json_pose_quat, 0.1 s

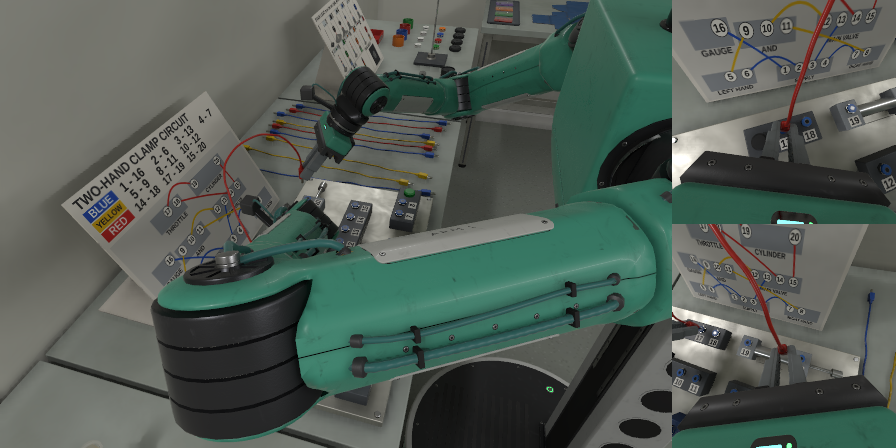R 590 -123 144, 53 25 -81, 43 -90 0, 12. L 591 113 79, 54 -25 -81, -42 -91 0, 12. Base. Camera 290 633 684, 23 -73 -65, -96 -29 -1
{"right": {"position": [0.590, -0.123, 0.144], "rotation": [0.069, -0.928, -0.210, -0.300], "gripper": 0.012}, "left": {"position": [0.591, 0.113, 0.079], "rotation": [0.065, 0.928, -0.205, 0.304], "gripper": 0.012}, "base": [0.000, 0.000, 0.000]}

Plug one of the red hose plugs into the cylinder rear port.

{"right": {"rotation": [0.068, -0.928, -0.210, -0.300], "gripper": 0.000}, "left": {"position": [0.591, 0.113, 0.073], "gripper": 0.000}}
